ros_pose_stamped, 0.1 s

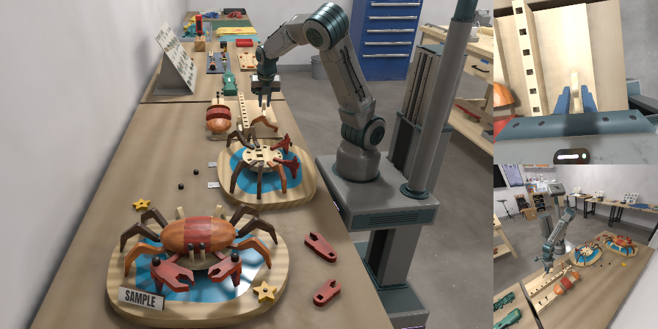R 331 -330 62, -3 -31 -95, -99 11 0, 20. Base. Camera 594 1050 593, -12 -86 -50, -99 14 0
pose: {position: {x: 0.3314, y: -0.3303, z: 0.0618}, orientation: {x: 0.659, y: -0.735, z: 0.106, w: 0.116}}
gripper: {position: 0.0203}
base: {forward: 0.0000, left: 0.0000, turn_left: 0.000}

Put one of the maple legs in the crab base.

pose: {position: {x: 0.3311, y: -0.3333, z: 0.0517}, orientation: {x: 0.660, y: -0.735, z: 0.106, w: 0.116}}
